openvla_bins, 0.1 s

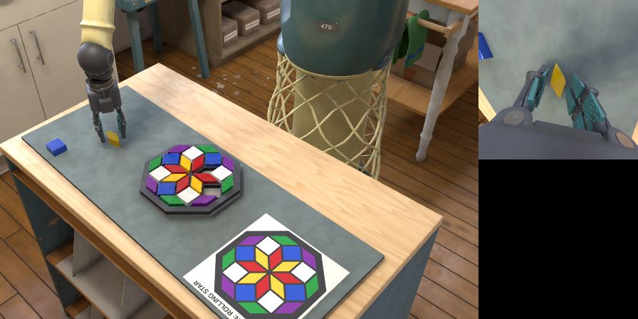R -354 -81 1513, 2 75 66, 94 -23 24, 42. Base. Camera 987, -1 -75 -66

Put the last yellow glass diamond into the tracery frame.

128 129 129 128 128 128 96 128 128 128
